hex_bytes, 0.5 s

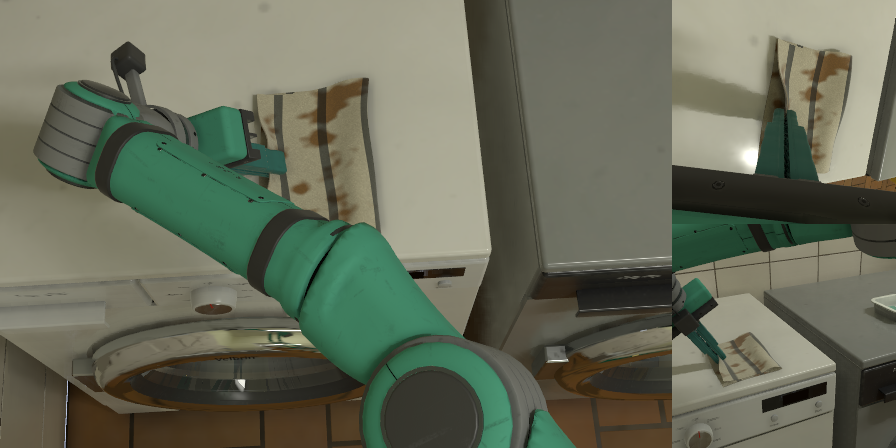R -106 966 426, 46 85 27, 87 -49 4, 2. Camera 991, -4 94 35, 100 4 0

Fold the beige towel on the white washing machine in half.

80F8437C6800800801D02
